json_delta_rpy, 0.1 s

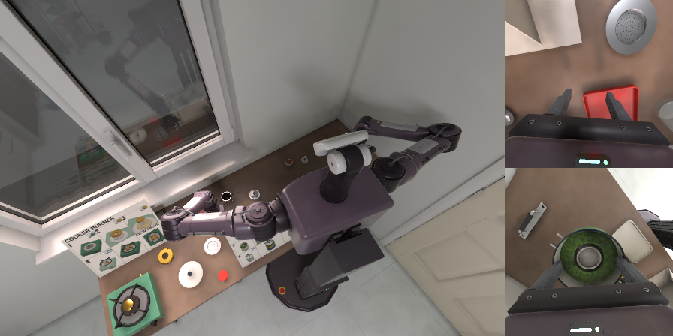R 350 -357 982, 0 0 -100, -86 50 0, 104. L 350 408 841, 0 0 -100, 9 100 0, 66. Base. Camera -168 274 2118, 51 -10 -85, -33 -94 -8

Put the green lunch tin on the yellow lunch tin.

{"right": {"position": {"x": 12.5, "y": 17.0, "z": 13.0}, "grip": 1.00}}
